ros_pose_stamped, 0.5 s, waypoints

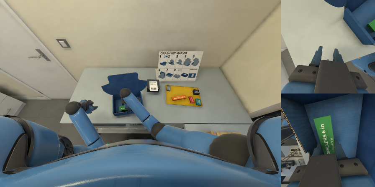R 435 104 45, 0 0 -100, 99 16 0, 41. L 407 370 130, 46 0 -89, -57 -77 -30, 38. Base. Head 0 58. Camera 99 0 808, 53 0 -85, 0 -100 0
right_pose: {position: {x: 0.4348, y: 0.1036, z: 0.0451}, orientation: {x: -0.646, y: -0.763, z: 0.001, w: 0.002}}
right_gripper: {position: 0.0408}
left_pose: {position: {x: 0.4074, y: 0.3696, z: 0.1300}, orientation: {x: -0.913, y: 0.331, z: -0.224, w: 0.083}}
left_gripper: {position: 0.0384}
base: {forward: 0.0000, left: 0.0000, turn_left: 0.000}
head: {pan: 0.000, tilt: 1.013}

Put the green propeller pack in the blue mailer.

right_pose: {position: {x: 0.4353, y: 0.1032, z: 0.0220}, orientation: {x: -0.646, y: -0.763, z: -0.001, w: 0.002}}
right_gripper: {position: 0.0380}
left_pose: {position: {x: 0.4074, y: 0.3698, z: 0.1299}, orientation: {x: -0.913, y: 0.331, z: -0.224, w: 0.083}}
base: {forward: 0.0001, left: -0.0002, turn_left: 0.000}
